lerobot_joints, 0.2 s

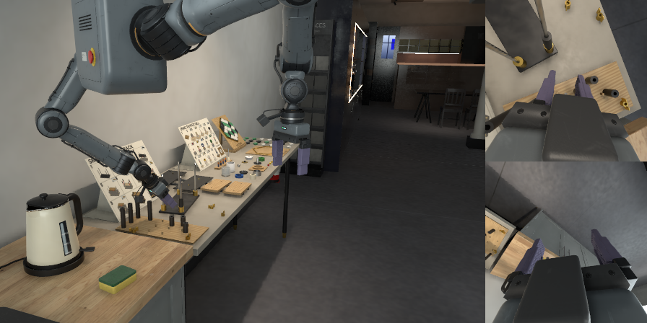R joints -44 118 20 130 -57 -1 145, 336 -364 396, 0 0 -100, 0 -100 0, 94. L joints -41 6 -1 100 3 -22 10, 261 292 83, 60 6 -80, 11 -99 0, 41. Torso joints 785. Base. Camera -364 -1148 690, 55 79 -26, 83 -56 2
{"right_j1.pos": -44.2, "right_j2.pos": 117.8, "right_j3.pos": 19.9, "right_j4.pos": 129.6, "right_j5.pos": -56.6, "right_j6.pos": -1.2, "right_j7.pos": 144.6, "right_grip.pos": 100, "left_j1.pos": -40.7, "left_j2.pos": 6.5, "left_j3.pos": -1.0, "left_j4.pos": 99.5, "left_j5.pos": 3.4, "left_j6.pos": -22.3, "left_j7.pos": 10.2, "left_grip.pos": 43, "t1.pos": 785.0, "forward.pos": 0.0, "left.pos": 0.0, "turn_left.pos": 0.0}

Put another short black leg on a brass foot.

{"right_j1.pos": -44.2, "right_j2.pos": 117.8, "right_j3.pos": 20.0, "right_j4.pos": 129.6, "right_j5.pos": -56.5, "right_j6.pos": -1.3, "right_j7.pos": 144.6, "right_grip.pos": 100, "left_j1.pos": -43.5, "left_j2.pos": 7.7, "left_j3.pos": -4.0, "left_j4.pos": 99.8, "left_j5.pos": 2.3, "left_j6.pos": -19.2, "left_j7.pos": 7.0, "left_grip.pos": 43, "t1.pos": 785.0, "forward.pos": 0.0, "left.pos": -0.1, "turn_left.pos": 0.0}
